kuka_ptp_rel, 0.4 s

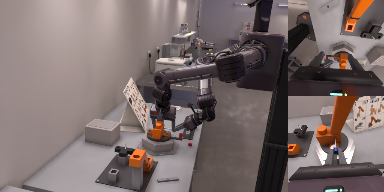R joints 66 -17 -125 80 -71 -73 13, 417 114 919, 82 7 -57, 8 -100 0, 14. L joints 85 80 -102 103 -61 17 29, 422 332 1017, 4 -42 -91, 100 9 0, 80. Torso joints 877. Base. Camera 98 1473 1525, 34 -90 -29, -93 -36 4

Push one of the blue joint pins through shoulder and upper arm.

R: PTP_REL {A1 0.36, A2 1.34, A3 0.73, A4 0.07, A5 3.85, A6 -0.09, A7 -4.59}
R: GRIP(0.0)
L: PTP_REL {A1 0.02, A2 0.03, A3 0.00, A4 -0.08, A5 -0.05, A6 0.06, A7 -0.10}
